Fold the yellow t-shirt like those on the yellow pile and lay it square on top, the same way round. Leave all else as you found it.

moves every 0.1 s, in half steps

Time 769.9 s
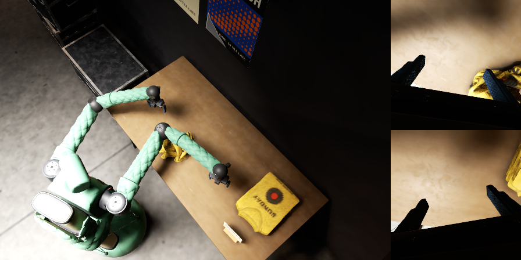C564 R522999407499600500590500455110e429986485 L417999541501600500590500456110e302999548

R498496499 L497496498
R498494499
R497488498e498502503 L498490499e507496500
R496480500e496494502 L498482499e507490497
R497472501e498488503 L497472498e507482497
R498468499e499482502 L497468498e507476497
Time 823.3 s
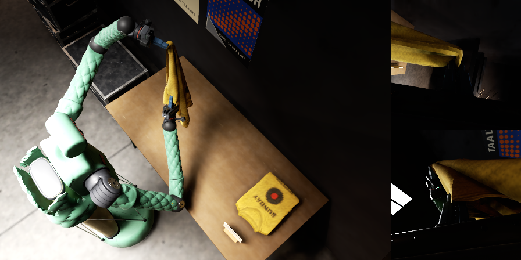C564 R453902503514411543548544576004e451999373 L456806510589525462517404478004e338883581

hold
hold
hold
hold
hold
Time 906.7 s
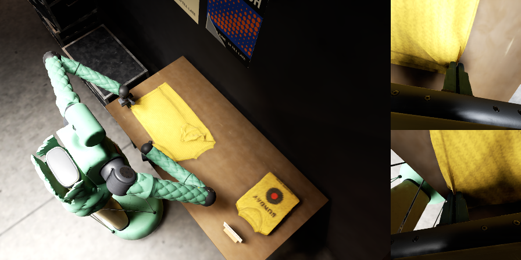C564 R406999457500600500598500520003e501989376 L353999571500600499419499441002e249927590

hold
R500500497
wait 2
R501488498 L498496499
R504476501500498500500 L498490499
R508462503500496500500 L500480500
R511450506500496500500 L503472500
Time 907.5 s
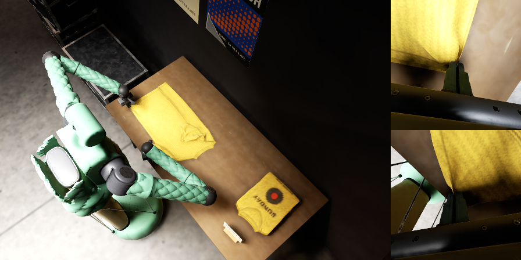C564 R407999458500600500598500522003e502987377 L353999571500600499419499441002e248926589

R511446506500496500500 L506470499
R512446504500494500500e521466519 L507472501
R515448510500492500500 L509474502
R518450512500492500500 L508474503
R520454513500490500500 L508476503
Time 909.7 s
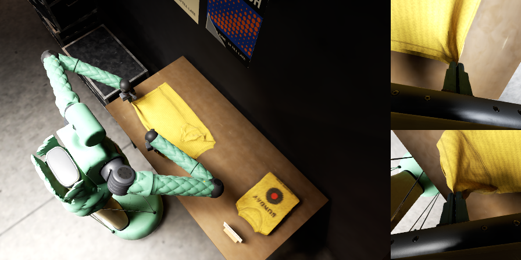C564 R417999465500600500593500536003e512970383 L359999575500600498419499441002e247924589

R509492505500496500500 L502494501
R520484511500492500500 L508490506
R531474519500488500500 L515486510
R539466525500484500500 L518484512
R544462528500482500500 L520482513
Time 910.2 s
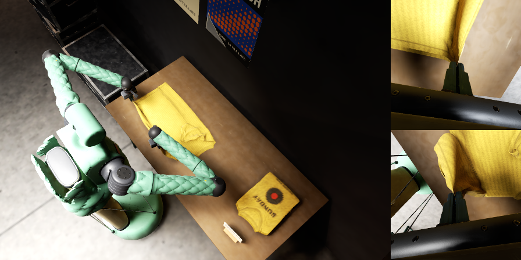C564 R424999470500600499589501546003e515964384 L362999578500600498419499441002e249924590

R546466529500482500500e520452503 L518484512
R548470530500482500500 L521486512
R548472533502482501500 L521488512
R548480533500482503500 L518490512500500503500
R548486533498482503500 L518492512498500503500
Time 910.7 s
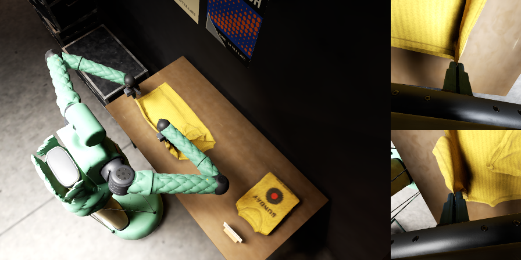C564 R437999479498600499580502560003e518953383 L367999581498600498419498441002e252925592

R546492532496484505500 L520494511496500505500
R549494534498484506500 L521496512495500506500
R549500534498484506500 L520498511495500506500e542506518
R548504533496484505500 L520500511496500505500
R545510533496484505500 L517502511496500505500
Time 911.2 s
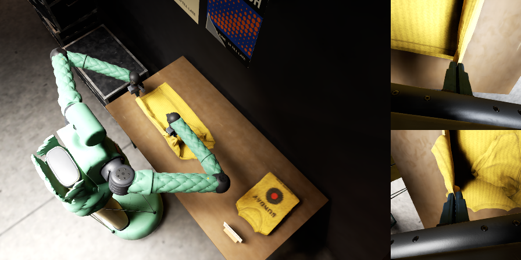C564 R450999489494600494570508571003e520949384 L373999585494600494419491441002e259926595

R545514533498484506500 L517504511495500506500
R544518532497486508500 L517506511495500506500
R544522532497488508500 L517506511497500508500
R543524529497488508500 L515508510495500509500
R544526528497486508500e498504522 L517508508494500508500
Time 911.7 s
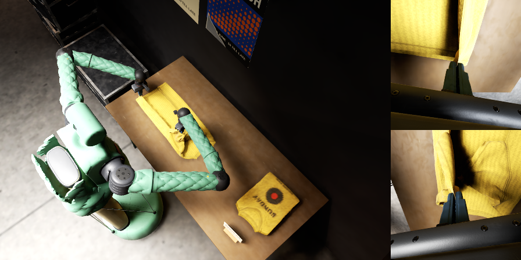C564 R462999498487599489560516579003e519950388 L377999589487598489420483442002e267929598

R543528526497486508500e497502526 L515510510494500508500
R539530525497488508500 L515510507495500506500
R537534524497490510500 L515512507494500508500
R535536523498490509500 L515514507493500509500
R535538523497490508500 L513512506493500509500
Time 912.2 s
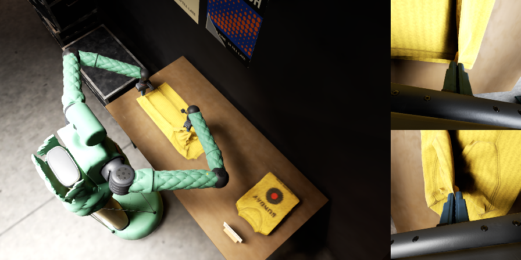C564 R472999506481597484549523584003e518952393 L381999592480596482422473443002e276932600

R534542522497492508500 L512512507493500509500
R532546521497492508500 L511516509494500511500
R531544519497492508500 L511516506494500511500
R529548518495492509500 L511516506491500511500
R528546517495494509500 L510516503491500511500
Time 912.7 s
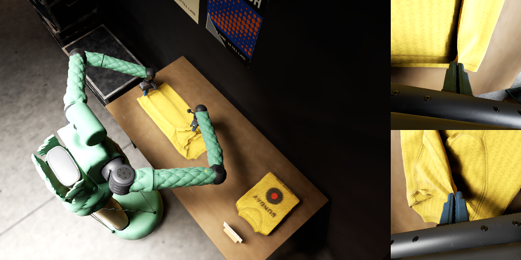C564 R481999512474594478541531586003e515958399 L384999594471592475425462446002e285936602

R523540513497496508500 L509514502494500508500
R517528508498496506500 L506508499495500506500
R507512501 L500502500
L500498497
hold
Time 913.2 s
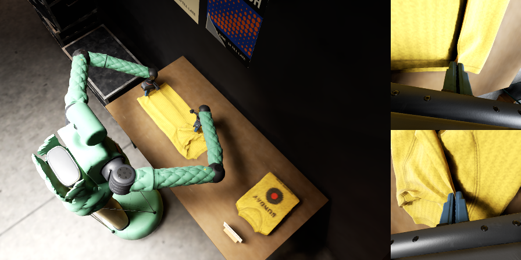C564 R484999513471593476538534586003e513961403 L385999594467590472427457447002e290939602

hold
hold
hold
R500498500 L502498501
R500500500 L503498502
R500500500 L506498505
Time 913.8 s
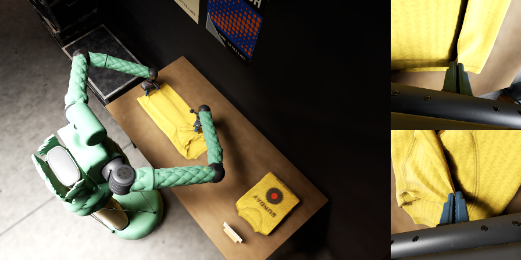C564 R484999514471593476538534586003e513961403 L386999595467590472427457447002e290939603

R500502500e497500520 L508498506
R502502501 L509498507
L511498509
R501502498 L509498507e526504503
L505498507e526502503
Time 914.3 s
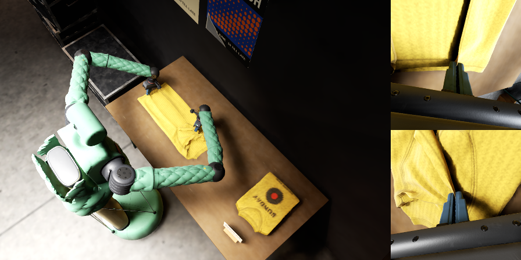C564 R484999515471593476538534586003e513961404 L388999597467590472427457447002e293939603

hold
R498498499
hold
hold
hold
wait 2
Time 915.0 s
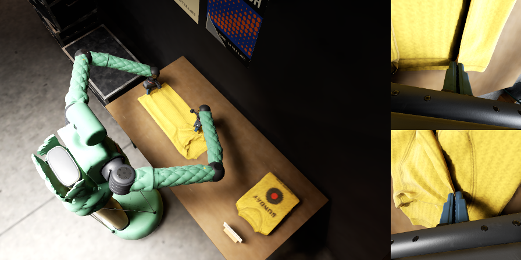C564 R484999515471593476538534586003e513961405 L389999598467590472427457447002e293939603

R500496497500500500518 L500496497500500500518
hold
hold
R500498497
hold
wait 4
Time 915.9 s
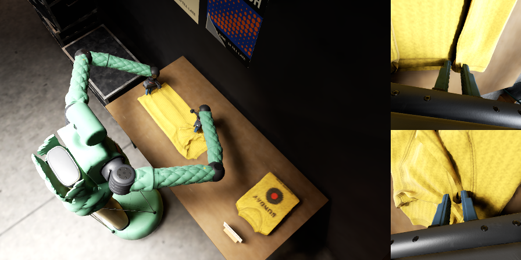C564 R484999515471593476538534586021e513961405 L389999598467590472427457447020e293939603

R503488500 L503488500
R506478502 L508478503
R509466505 L509466507
R511458506 L511458509
R513454510 L513454510
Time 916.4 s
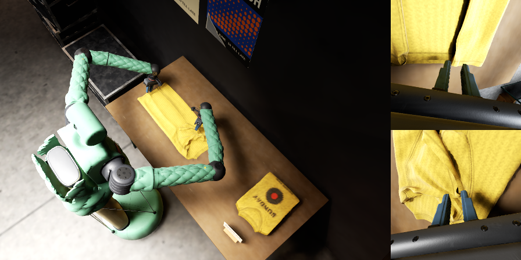C564 R486999516471593476538534586021e514958405 L391999600467590472427457447020e293937603

R513454510 L515452510
R509462507 L512460507
R506472502 L508472503
R503484500 L503484500
hold
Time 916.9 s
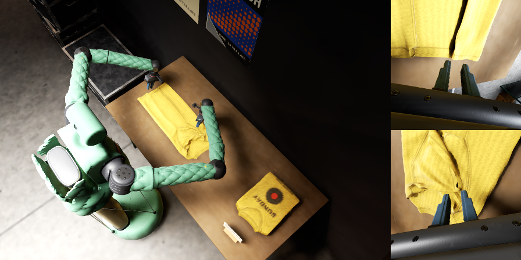C564 R488999518471593476538534586021e515955406 L393999602467590472427457447020e294935604

hold
hold
R484494508500508497526 L504496501503494500526
R464492517499516494500 L509494507506488499500
R442490531499524492500e488506541 L516494512508480499500
R429488538497532490500e486506550 L519492515512474497500
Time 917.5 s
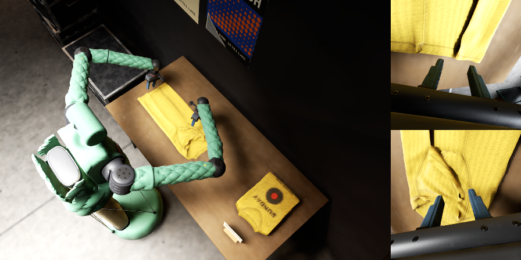C564 R480999523472594479551533580047e514955409 L396999604471592473433460438046e294935604

R420486543497534488500e481508556 L522490517514472498500e520498503
R421488542497536488500e478512557 L521490519512472497500e522498505
R418486545499536489500e476512560 L522490517512472497500
R418486545499536489500e473510566 L520492516514472498500
R421484545499536489500 L522488517514472498500
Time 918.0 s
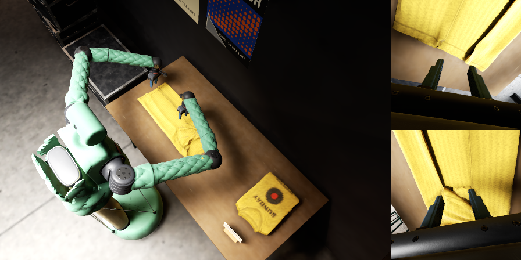C564 R458999536477596485577527557047e509957422 L402999610479595478451470418046e295933604

R421484545499536489500 L521490519514472496500
R424486544497534488500 L521492519512472497500
R421488545497536488500 L522492517512470497500
R424490544499536489500 L520494516512472497500
R427490544499534489500e458504572 L516496515514472498500
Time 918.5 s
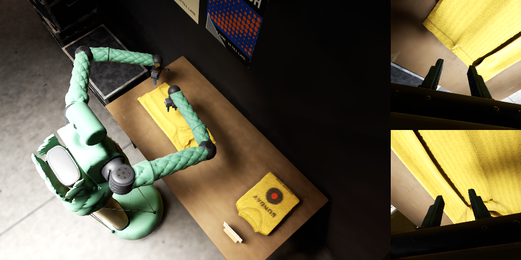C564 R438999548484598489594519528047e502959438 L407999615486598484474481405046e296933605

R426494546499536489500e455502576 L516496512514472498500
R428498545499536489500 L514498511512472497500
R427502544500536490500 L514500508511472496500
R428504545501536493500 L514500508510472497500
R431508545501536493500 L512502507507474498500e520508501
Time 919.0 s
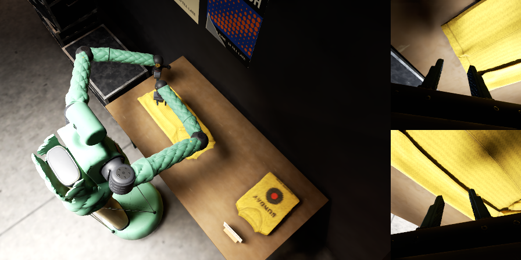C564 R421999560489599492599511499047e490960454 L410999618491599491497490401046e297934605

R434512547502538494500 L512504504505474497500e520508501
R437514544502538494500 L508506503505474497500e517506501
R438516543501536496500 L506508502504474498500
R437516544502536494500 L506508502504472498500
R440520544504536495500e433518552 L507510501505472497500
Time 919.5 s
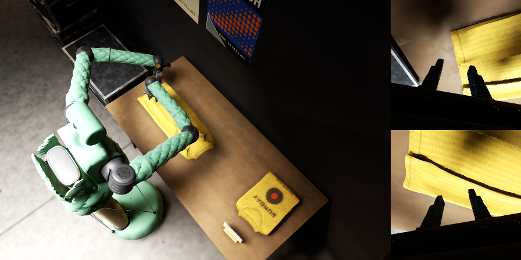C564 R402999574493600496592505462047e475965468 L413999620495600493524495403046e298934605

R441522545504538495500e432516551 L506512499505474497500
R442522544502538494500 L504512498505474497500
R440520544502538494500 L506510499504472498500
R441520542502536494500 L504508501504474498500
R438520546502538494500 L506510499505474497500
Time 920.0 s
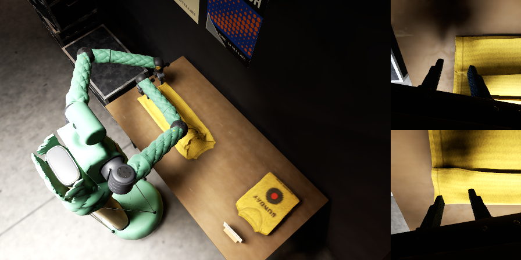C564 R386999586497600499574501433047e458969479 L414999621499600497546498411046e298936604

R441520545502536494500e413508548 L504510501505474497500
R449516536502530497500 L503508500504478498500
R464508525502522497500 L503504500503484500500
R483502512 L502500497503492500500
hold
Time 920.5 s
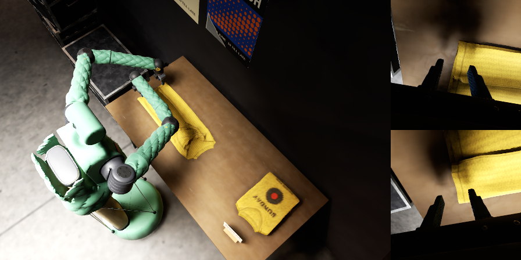C564 R377999594500600500559500419047e444971487 L415999621500600500559500419046e299938604

hold
hold
hold
hold
L498494499
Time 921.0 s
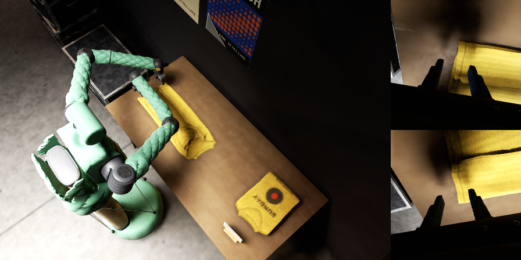C564 R377999594500600500560500420047e444971487 L415999621500600500559500419046e298938604

hold
hold
hold
R498502496 L500502497
R498508496 L501508498
R498514496 L502516497
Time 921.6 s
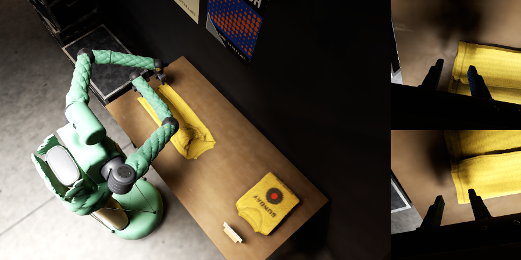C564 R377999594500600500560500420047e443972486 L415999621500600500559500419046e299938604

R499518494500502500500 L502522497
R499522494 L502524497
R499524494 L504524498e524514499
R501524493 L505524497
R501522493 L504522495
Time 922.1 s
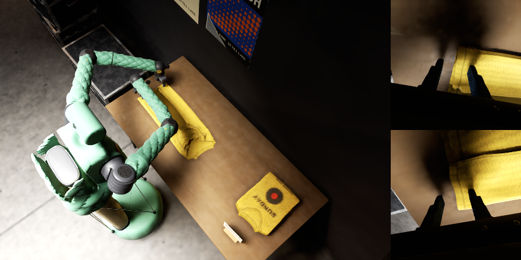C564 R376999593500600500559500419047e442975485 L417999621501600500559499419046e302941604

R501516493 L501518496
R499510494 L501510498
hold
R500502497
L501506498500498500500
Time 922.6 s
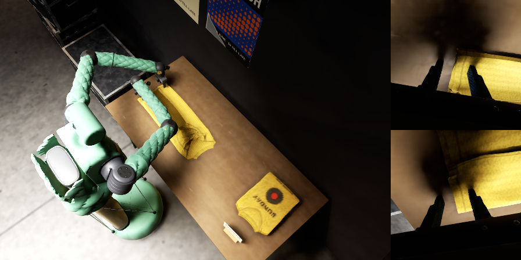C564 R376999593500600500559500419046e441976485 L417999621501600499559499419046e303942603

hold
L500504497
hold
hold
R500500497502500501497 L500504497502500501497
hold
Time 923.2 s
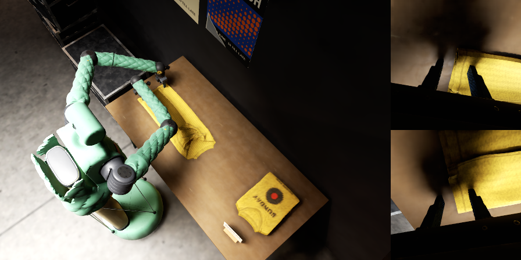C564 R376999593500600500559500419047e441976485 L417999621501600499559498419046e303942603

hold
R500502497500502500497 L498504499503500500497
R500502497500502500497
R498500499502500501500 L497504498502500501497
R500500500502500501497
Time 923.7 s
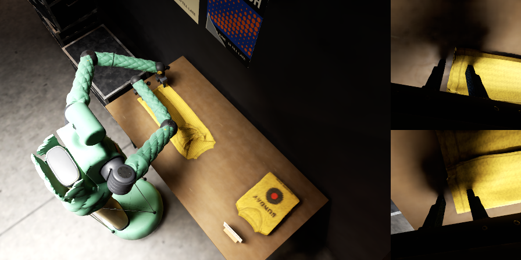C564 R377999593500600500559500419039e441976485 L417999621502600499559498419038e302943603

L497504498502500501497
R500502497502500501497
L497504498502498501497
R500500497502500501497
L496504499502500501497
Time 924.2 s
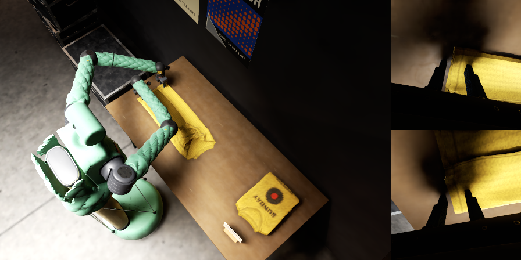C564 R377999593500600500559500419033e441976485 L417999621502600499559498420034e302943603

R498502499502500501497
L497504498503500502497
R500502497500500500497
L498504499502500501497
R500502497502500501497
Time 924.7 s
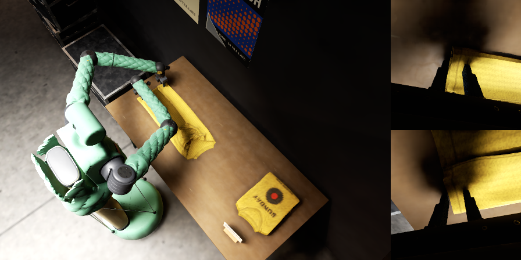C564 R377999593500600499559500419026e441976485 L417999621502600499559498419027e302943603

L496504499502500501497
R500502500502502501497
L497504498502500501497
R498502499500500500497
L497504498502500501497
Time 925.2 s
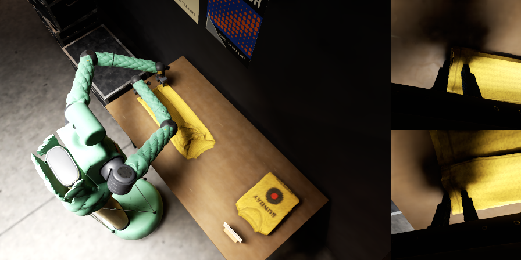C564 R377999593500600500559500419021e441976485 L417999621502600499559498419022e302943603

R500502497502500501497
L497504498502500501497
R500502497502500501497
Re488496508 L497504498502500501497
R498502499500500500497
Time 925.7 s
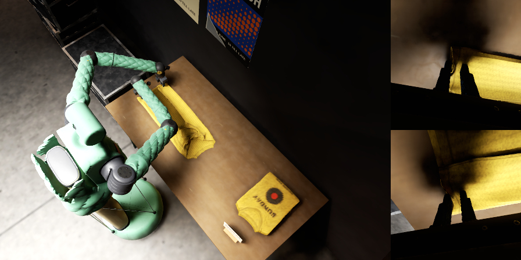C564 R377999593500600500559500419015e441976485 L417999621502600499559499419018e302942603

L497504500502500501497
R500502497502500501497
L497504498502500501497
R501502496500500500497
R500502497 L497506498499500502497
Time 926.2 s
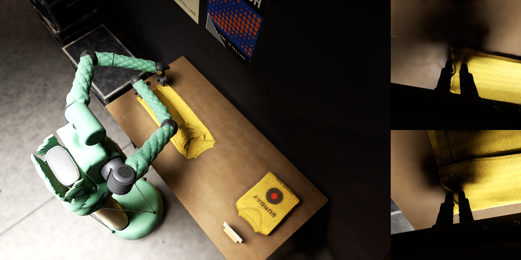C564 R376999593500600500559500419011e441975485 L417999621502600500559499419015e302942603

R500502497500502500497
L497504498502500501497
hold
L497504498502500501497
R500502497500500500497
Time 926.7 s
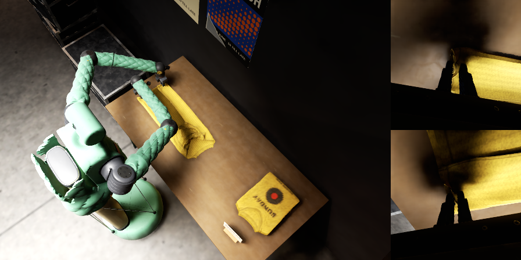C564 R376999593500600500559500419004e441975485 L417999621501600499559499419013e302942603

L497506498502500501497
hold
L497504498500500500497
hold
L498506499502500501497
L500506497502500501490
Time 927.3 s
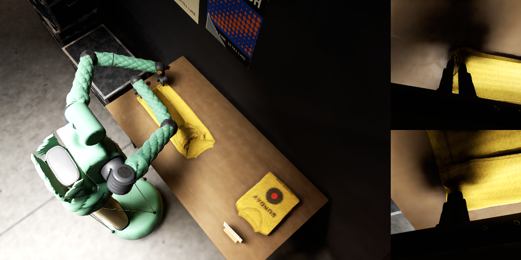C564 R376999593500600500559500419003e441975485 L417999621502600499559499419011e302943603

R502502497 L498504496502500501495
L497506498
hold
R500502497
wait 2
L498506496500500500490
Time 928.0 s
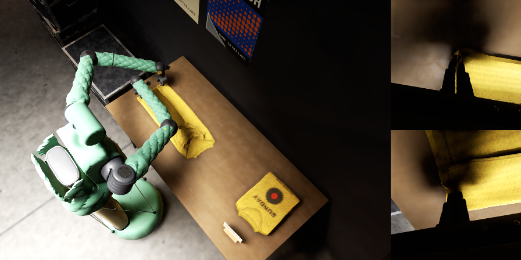C564 R376999593500600500559500419003e441975485 L417999621501600500559499419005e302943603

hold
hold
hold
R504494495 L501496496
R506482492 L503486492
R510470487 L506472489
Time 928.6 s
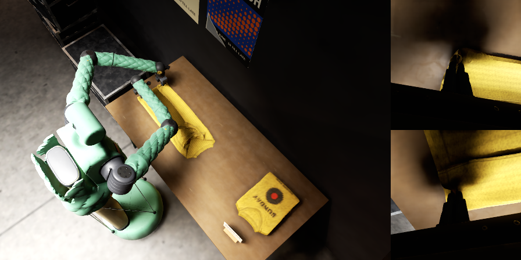C564 R377999592500600499559500419003e442975485 L417999621501600499559499420003e302942603

R511456483 L510458485
R509452482 L511450483
R509454482 L511450480e515486504
R508456483 L509454482
R510456485e513482503 L510456485
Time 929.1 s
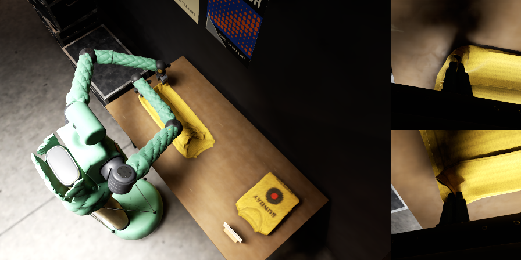C564 R380999589500600500559500419003e449972483 L420999617501600500559499419003e302938604

R507464488 L506464487
R506472492 L504472488
R502484494 L503484492
L501492496
hold
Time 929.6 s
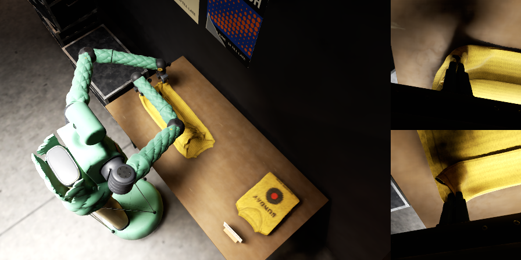C564 R381999587500600500559500419003e453970482 L421999615501600500559499420003e301936605

hold
hold
hold
L501496496
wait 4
R504484488 L506486489
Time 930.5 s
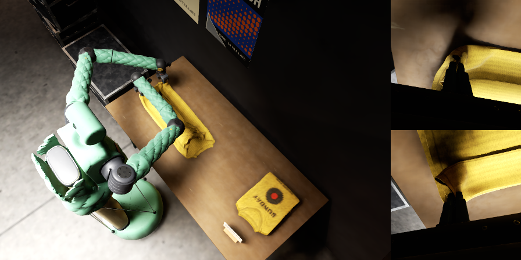C564 R381999587499600500559500419003e453970482 L421999615501600500559499420003e301936605

R512470479 L515472478
R522456466 L523454465
R530446455 L528444456
R533440452e545480479 L531440451e533488503
R534438453 L534438453
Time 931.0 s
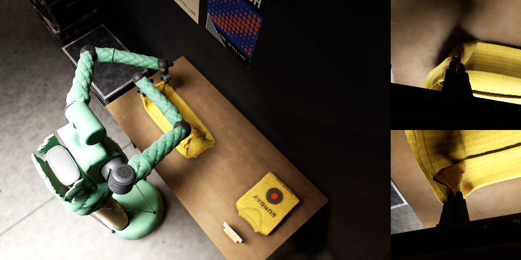C564 R388999577500600500559500419003e463967477 L429999605501600500559499420003e305934605

R535442453500500500500 L535440453
R534450451 L533446452
R538454449 L538448449
R539456444 L544452445
R539460441e545486466 L544458441e558494500
